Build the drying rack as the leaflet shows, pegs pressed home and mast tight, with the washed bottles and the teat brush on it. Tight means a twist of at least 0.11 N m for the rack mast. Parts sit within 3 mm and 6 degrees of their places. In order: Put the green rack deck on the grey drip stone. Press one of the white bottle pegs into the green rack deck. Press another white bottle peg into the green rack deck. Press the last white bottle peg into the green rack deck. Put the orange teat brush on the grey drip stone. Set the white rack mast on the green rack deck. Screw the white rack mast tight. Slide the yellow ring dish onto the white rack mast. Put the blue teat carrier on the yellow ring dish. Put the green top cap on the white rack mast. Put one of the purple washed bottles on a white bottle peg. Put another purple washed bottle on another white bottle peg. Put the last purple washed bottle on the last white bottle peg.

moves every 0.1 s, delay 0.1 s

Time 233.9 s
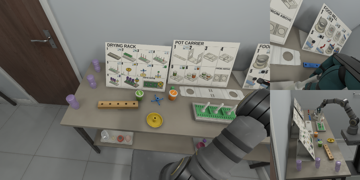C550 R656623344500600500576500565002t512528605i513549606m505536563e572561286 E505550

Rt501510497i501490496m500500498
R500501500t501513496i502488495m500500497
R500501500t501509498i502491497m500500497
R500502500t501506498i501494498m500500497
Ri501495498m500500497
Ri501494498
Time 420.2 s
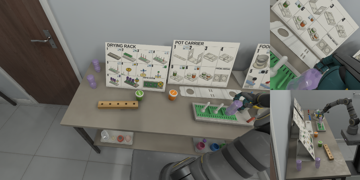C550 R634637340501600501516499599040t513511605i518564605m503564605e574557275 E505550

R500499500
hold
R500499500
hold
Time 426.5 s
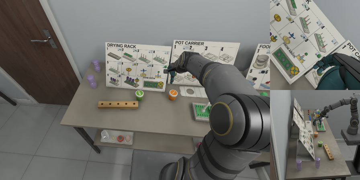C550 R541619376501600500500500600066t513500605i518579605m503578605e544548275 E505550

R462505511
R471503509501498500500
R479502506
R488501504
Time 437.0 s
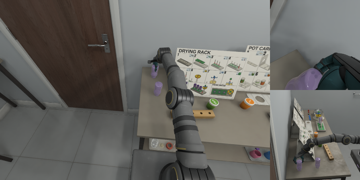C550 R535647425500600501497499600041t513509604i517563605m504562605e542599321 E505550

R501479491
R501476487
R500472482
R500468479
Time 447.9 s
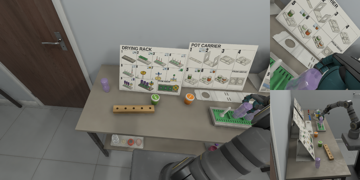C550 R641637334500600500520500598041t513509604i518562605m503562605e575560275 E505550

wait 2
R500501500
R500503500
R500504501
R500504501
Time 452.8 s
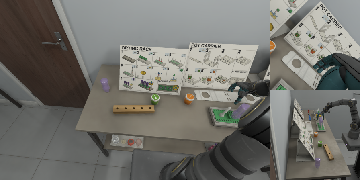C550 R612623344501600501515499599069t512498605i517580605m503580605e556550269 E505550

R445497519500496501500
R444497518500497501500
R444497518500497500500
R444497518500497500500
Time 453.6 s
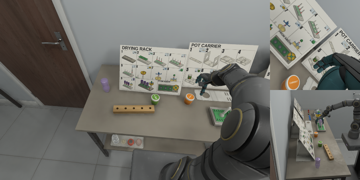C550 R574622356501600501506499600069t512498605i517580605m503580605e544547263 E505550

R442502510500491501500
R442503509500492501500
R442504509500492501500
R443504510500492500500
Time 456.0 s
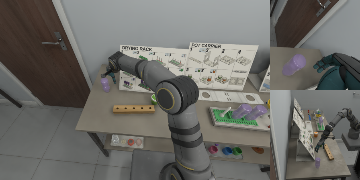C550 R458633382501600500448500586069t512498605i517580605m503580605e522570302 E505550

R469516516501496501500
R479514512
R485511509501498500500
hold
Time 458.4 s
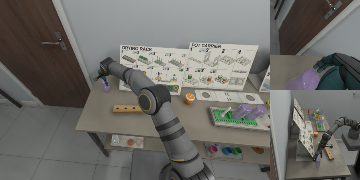C550 R448646388500600500445500584069t512498605i517580605m503580605e514585309 E505550

R502507500
hold
hold
hold
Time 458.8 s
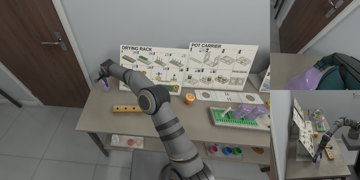C550 R448647388500600500445500584068t512499605i517580605m503579605e514585309 E505550

Rt500502500i500498500m500497500
Rt500505500i500495500m500495500
hold
Rt500504500i500496500m500495500
Rt500504500i500495500m500495500
Rt500504500m500495500
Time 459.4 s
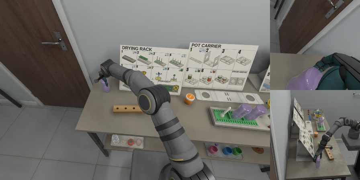C550 R448647388500600500445500584055t513505605i517573605m503572605e514585309 E505550

Rt500504500i500495500m500495500
Rt500504500i500495500m500495500
Rt500504500i500495500m500495500
Rt500504500i500495500m500495500
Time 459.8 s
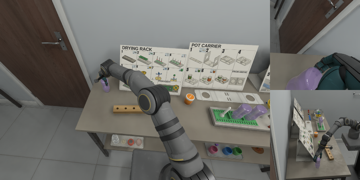C550 R448647388500600500445500584046t513509605i517568605m503567605e514585309 E505550

Rt500504500i500495500m500495500
Rt500501500i500499500m500499500
Rt500506499i500497499m500499499
Rt501512499i500494499m500498499
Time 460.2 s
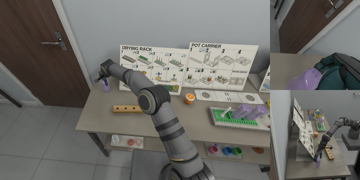C550 R448647388500600500445500584043t513510604i517566605m503565605e514585309 E505550

Rt501515498i500492499m500496499
hold
Rt500514498i500490499m501494499
Rm501493499
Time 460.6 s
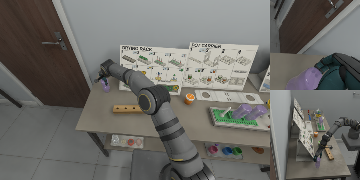C550 R448647388500600500445500584041t513511604i518566605m503565605e514585309 E505550

hold
hold
R501496500
R501493499
R501487498
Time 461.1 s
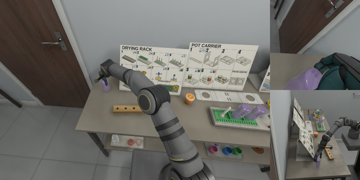C550 R448646388500600500445500584041t513511604i518565605m504564605e514585309 E505550

R501483498
R501476497
R503472497
R508467494
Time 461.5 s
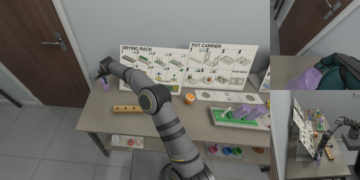C550 R448641387500600500445500584041t513511604i518565605m504564605e515582307 E505550

R515465490500501500500
R525467485500503500500e522466485
R534472480500506500500
R541476476499507500500t502514498
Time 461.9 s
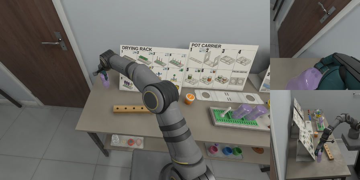C550 R455629383500600501448499585041t513511604i518565605m504564605e522571302 E505550

R545479474499508500500
R548481474499507500500
R550482475500507499500
R551483476499506499500
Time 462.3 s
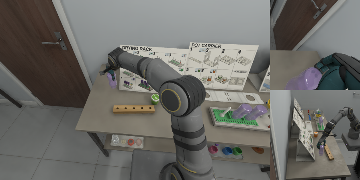C550 R471622374500600501455499590041t514511604i518565605m504564605e531558291 E505550

R552485478499507499500
R553488481499508500500
R554490483499509500500
R555492486499509500500
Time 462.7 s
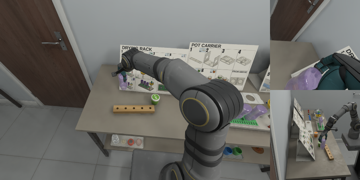C550 R488617367500600501464499593041t514511604i518565605m504564605e537551278 E505550

R555493487499509499500
R556494489500508499500t499515498
R556495490500508500500
R557495490500508500500
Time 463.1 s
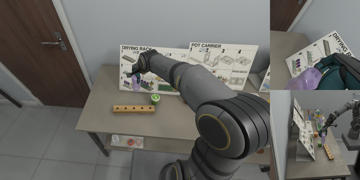C550 R507615363500600501473499596041t513511604i518565605m504564605e539548267 E505550

R557496490499508500500
R557496489499508500500
R557496489499508500500
R557496489500508499500
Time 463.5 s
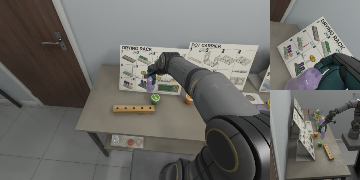C550 R526614360500600500482500598041t513511604i518565605m504564606e539547260 E505550

R557496490500509499500
R557496490500509499500
R556496489500509500500
R556497489500508500500
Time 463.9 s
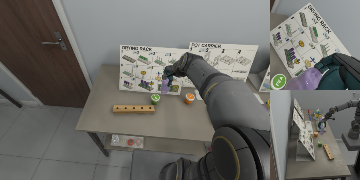C550 R543613357501600501491500600041t513511604i518565605m504564606e539547256 E505550

R556497488499508500500t502515498
R557498488499507500500
R556498487499506500500
R556499487500506500500
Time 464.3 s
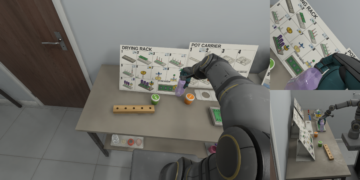C550 R565612352500600500501500600041t514511604i518565605m504564606e540547256 E505550

R556499486500506499500
R556500486500506499500
R555500486500506499500
R555500486500506500500
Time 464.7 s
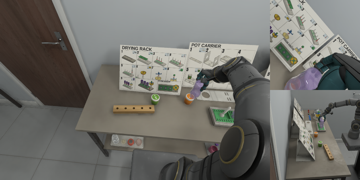C550 R581612348501600500507500600041t514511604i518565605m504564606e543547258 E505550

R555499486500506500500
R554500485500506500500
R553501485500506500500
R549503486500505499500t500515498
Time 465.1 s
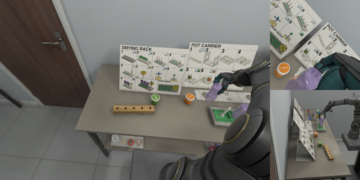C550 R602612342500600500515500599041t514511604i518565605m504564606e547548263 E505550

R544505488500504499500
R537506489
R532505489500502500500
R526504491500502500500
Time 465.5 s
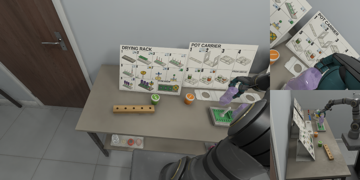C550 R616613338501600500519500598041t513511604i518565605m504564606e553549267 E505550

R522503493
R516503495
R512502496
hold
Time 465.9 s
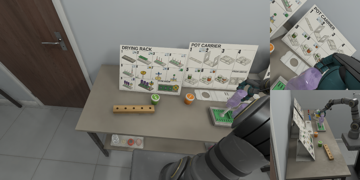C550 R622614336500600500520500598041t513511604i518565605m504564606e556550270 E505550

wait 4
R500500501
R499500501
hold
R499500501
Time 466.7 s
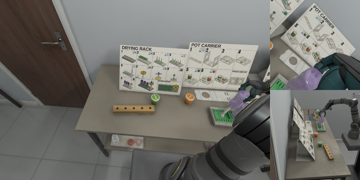C550 R623615335501600500520500598041t513511604i518565605m504564606e556550270 E505550

R500500501
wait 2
R502502501
R503505502
R503509502
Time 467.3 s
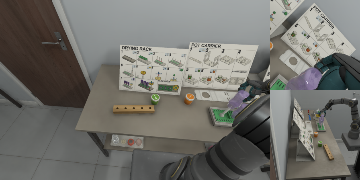C550 R623615336501600500520500598041t513511604i518565605m504564606e556551270 E505550

R502514502
R501519501
R501523501
R500523500
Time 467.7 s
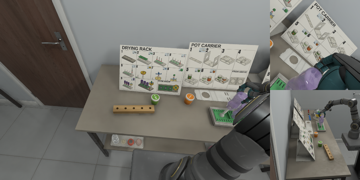C550 R623621336501600500520500598041t513511604i518565605m504564606e558551272 E505550

R500520500
R500514500
R500510501
hold
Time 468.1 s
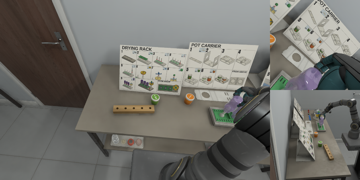C550 R623626336501600500520500598041t513511604i518565605m504564606e559552273 E505550

hold
hold
R500500500
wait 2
R500505500
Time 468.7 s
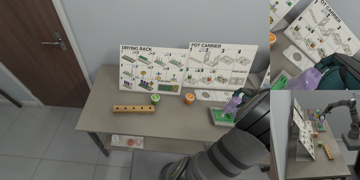C550 R623627336501600500520500598041t513511604i518565605m504564606e559552273 E505550

R500510499
R500516499
R501518500
R501517500t499514498
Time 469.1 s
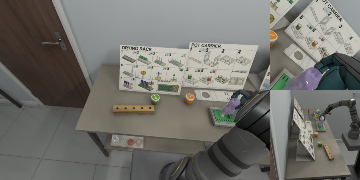C550 R624633336501600500520500598041t513511604i518565605m504564606e561553274 E505550

R501515500
R500511500
R500508500
hold
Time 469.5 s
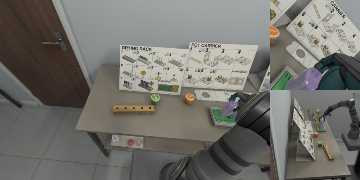C550 R624637336501600500520500598041t512511604i518565605m504564606e562554275 E505550

R500502500
hold
hold
R500501501t501514498
R500502501
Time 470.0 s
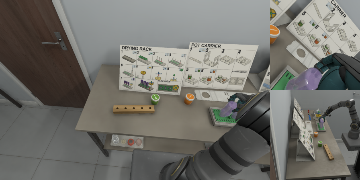C550 R624637336501600500520500598041t512511604i518565605m504564606e562554275 E505550

R500503501
R500504500
R500504500
R500504500
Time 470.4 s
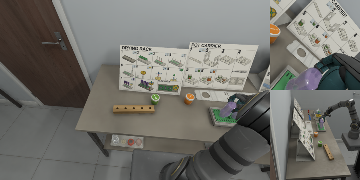C550 R624638336501600500520500598041t512511604i518565605m504564606e563554275 E505550

R500504501
R500504501
R500504501t502515498i499491498
R500504500
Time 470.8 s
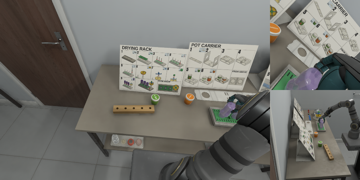C550 R624640336501600500520499598041t513511604i518565605m504564605e563554276 E505550

R500500500
hold
hold
hold
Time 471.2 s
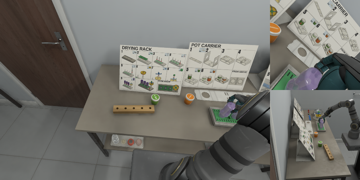C550 R624639336501600500520500598042t513510605i518565605m504564606e563554276 E505550

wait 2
Rt501513499i499492499
Rt500506500i500496500m500498500
Rt500499500i500501500m500501500
hold
Rt500499500i500502500m500502500
Rt500498500i500502500m500502500
Rt500496500i500504500m500504500
Rt500492500i500509500m500511500
Rt500489500i500513500m500514500
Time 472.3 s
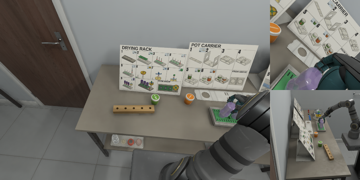C550 R624640336501600500520500598053t513505605i518571605m503570606e563554276 E505550

Rt500492500i500510500
hold
hold
hold
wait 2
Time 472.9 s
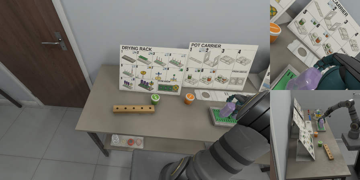C550 R624640336501600500520500598071t513497605i518581605m503581606e563554276 E505550

hold
R500495500t500496500i500504500m500505500
R500489500t500493499i500508499m500509500
R501479500i500507499
R500471501
R496462502
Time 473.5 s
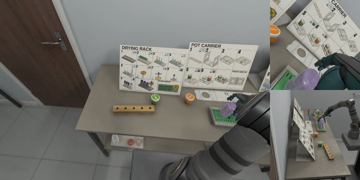C550 R624634336501600500520500598081t513491604i518589604m503589606e561553274 E505550

R489457504
R475462507499499500500t500499500
R461471510499497500500
R450482513500496500500
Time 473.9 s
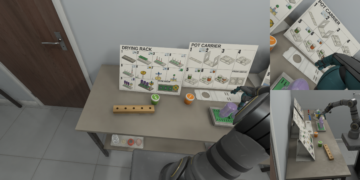C550 R619622337501600500519500598081t513490603i518589604m503589606e554550269 E505550

R446488514500495500500
R444492514500495501500
R444493514500495501500
R444493513500496501500
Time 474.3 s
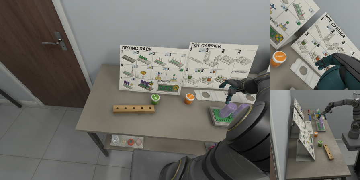C550 R600618342501600500514500599081t513489603i518589604m503589606e547547262 E505550

R443493512500496500500
R442493509500495500500
R442495506500494500500
R442497503500494500500
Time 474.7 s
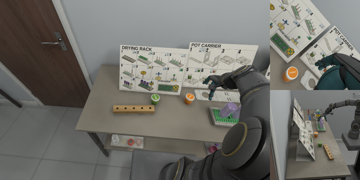C550 R580615345501600500509499600081t513489603i518589604m503589606e541547255 E505550

R442499500500493501500
R442499498500493501500
R443499497499493501500
R444500496499493500500
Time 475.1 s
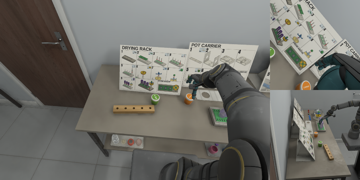C550 R560615345501600501501499600081t513489603i518589604m503589606e537547248 E505550

R447500495499494500500
R454500496500494501500
R462499497500495501500
R472500498
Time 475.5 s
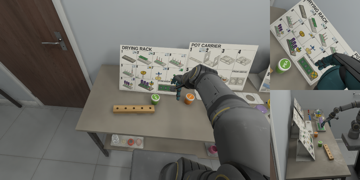C550 R543615343501600500494500600081t513489603i518589604m503589606e535548243 E505550

R479500499500497500500
R488500500
hold
hold
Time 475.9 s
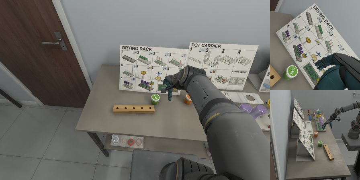C550 R536615342501600500491500600081t513489603i518589604m503589606e534549242 E505550

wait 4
R502499501
hold
hold
hold
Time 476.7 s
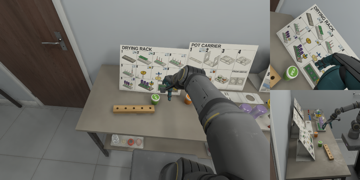C550 R536615343501600500491500600081t513489603i518589604m503589606e534549242 E505550

E498500
E481499
E452497
E418495
E393494
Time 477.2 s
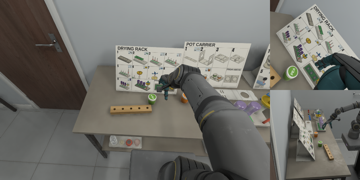C550 R534612345501600500488500599081t513489603i518589604m503589606e535546245 E499550

E386494
E399495
E430496
hold
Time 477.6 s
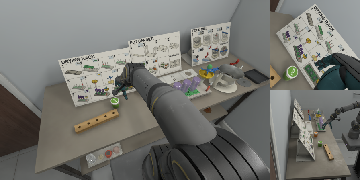C549 R485613349501600501448500585081t513489603i518589604m503589606e527547258 E473548

hold
hold
hold
hold
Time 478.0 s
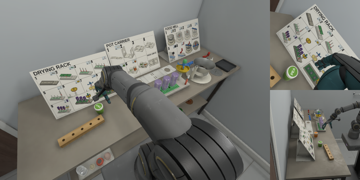C547 R462613346501600501434500575081t513489603i518589604m503589606e520547263 E468548

hold
hold
hold
hold
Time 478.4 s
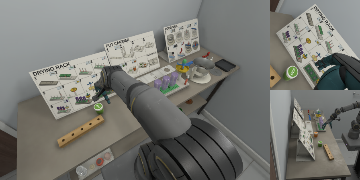C547 R462613346501600501434500575081t513489603i518589604m503589606e520547264 E468548

hold
hold
hold
hold
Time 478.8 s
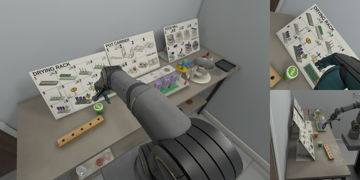C547 R462613346501600501434500575081t513489603i518589604m503589606e520547264 E468548

done
